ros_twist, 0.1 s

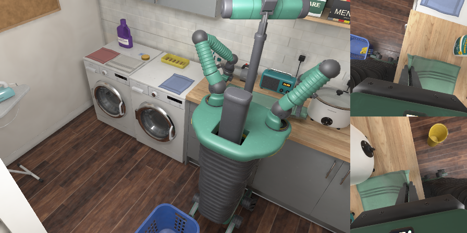R 343 -276 1054, 2 -16 -99, -100 -2 -2, 6. L 331 265 1053, 2 16 -99, 100 2 2, 6. Base. Camera -1240 -322 2205, 64 40 -66, 54 -84 1

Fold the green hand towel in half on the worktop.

right_twist: {linear: {x: -0.056, y: -0.024, z: 0.189}, angular: {x: -0.38, y: 0.02, z: -0.03}}
right_gripper: {position: 0.005}
left_twist: {linear: {x: -0.036, y: -0.031, z: 0.192}, angular: {x: 0.36, y: 0.05, z: -0.04}}
left_gripper: {position: 0.006}
cmd_vel: {linear: {x: 0.000, y: 0.000}, angular: {z: 0.00}}
